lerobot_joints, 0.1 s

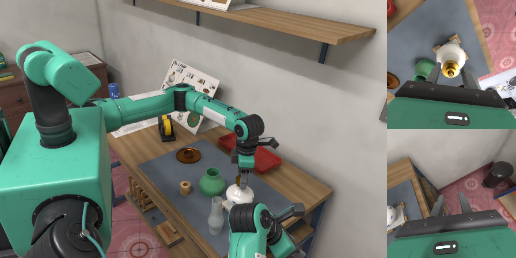R joints 47 45 -42 127 -146 93 52, 598 -222 168, 70 4 -71, 5 -100 0, 37. L joints 86 27 -81 99 87 -97 -125, 572 74 149, -1 0 -100, -29 -96 0, 52. Torso joints 579. Camera 220 -636 821, 21 83 -52, 97 -24 1
{"right_j1.pos": 46.7, "right_j2.pos": 44.6, "right_j3.pos": -41.7, "right_j4.pos": 127.4, "right_j5.pos": -145.5, "right_j6.pos": 92.8, "right_j7.pos": 51.7, "right_grip.pos": 34, "left_j1.pos": 85.7, "left_j2.pos": 27.4, "left_j3.pos": -81.4, "left_j4.pos": 99.4, "left_j5.pos": 87.4, "left_j6.pos": -97.2, "left_j7.pos": -125.4, "left_grip.pos": 47, "t1.pos": 578.8}

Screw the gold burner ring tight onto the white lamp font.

{"right_j1.pos": 46.4, "right_j2.pos": 44.6, "right_j3.pos": -41.8, "right_j4.pos": 127.4, "right_j5.pos": -145.8, "right_j6.pos": 92.5, "right_j7.pos": 51.7, "right_grip.pos": 34, "left_j1.pos": 85.6, "left_j2.pos": 27.2, "left_j3.pos": -81.6, "left_j4.pos": 99.3, "left_j5.pos": 87.2, "left_j6.pos": -97.4, "left_j7.pos": -98.5, "left_grip.pos": 47, "t1.pos": 580.9}
